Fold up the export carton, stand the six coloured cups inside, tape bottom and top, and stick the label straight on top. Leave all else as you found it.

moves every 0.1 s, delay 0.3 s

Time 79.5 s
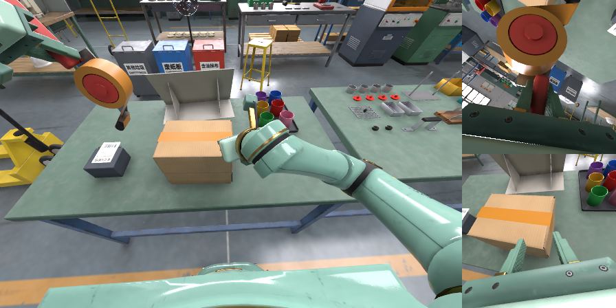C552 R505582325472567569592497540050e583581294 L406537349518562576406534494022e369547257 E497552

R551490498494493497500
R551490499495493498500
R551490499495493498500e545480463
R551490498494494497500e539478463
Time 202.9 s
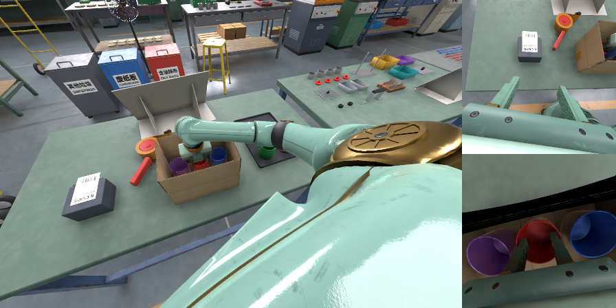C552 R466636343496598518594498533025e541585333 L390571254492582557599500513070e387549155 E458552

R501483500
R501470500
R501458499
R500451498
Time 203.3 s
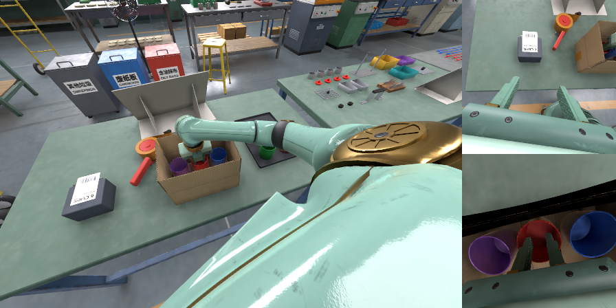C552 R466632343495598518594499533025e541583334 L390571254492582557599500513070e387549154 E458552

R500448500
R502449502499500499503e494470515
R510454504498499499500
R520461506498499499496
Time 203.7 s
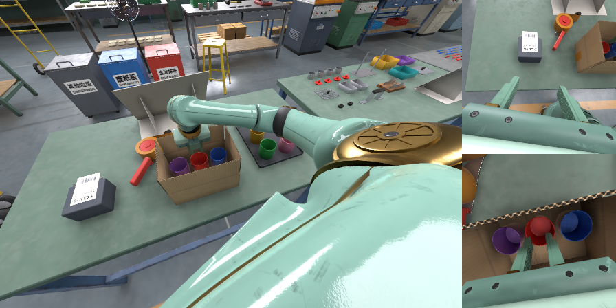C552 R466611343495598518594499533025e540572341 L390571254492582557599500513070e387549155 E458552

R534477509496498498500
R546492512495497497500
R550498513494497497500e546494497
R551499514494498497500e546495493
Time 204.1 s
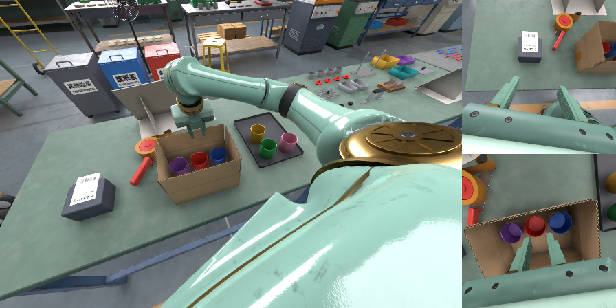C552 R472595345495599516594499534024e543562345 L390571254492582557599500513070e387549155 E458552

R552500514494498497500
R551501513494497496500
R551501512494497496500
R551500513495498497500
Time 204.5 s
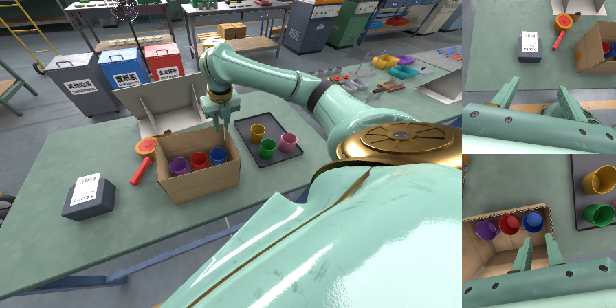C552 R493595351499600508592498538024e562559344 L390571254492582557599500513070e387549154 E458552

R551499513495498497500
R552499513494497497500
R550503514494497497500
R549509514494497497500
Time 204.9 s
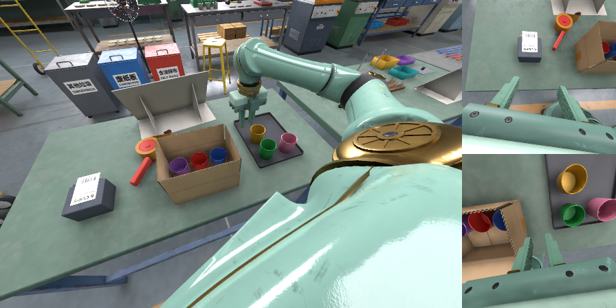C552 R516595357503600499591498542024e581552339 L390571254492582557599500513070e387549154 E458552

R546517514495497497500
R543526513495497497500
R538534510495497497500
R535539508495497497500
